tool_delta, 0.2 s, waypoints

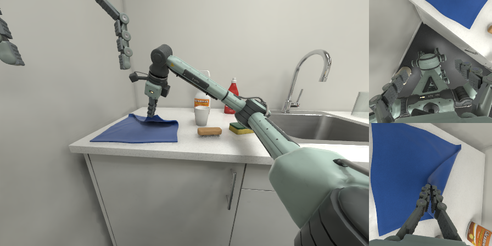R -145 140 522, -32 84 44, 23 -38 90, 3. L -160 -16 208, 0 100 0, 77 0 64, 116. Camera 221, 0 34 94, 100 0 0

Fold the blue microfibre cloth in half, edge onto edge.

R478461492499504486497 L500500500500500500500
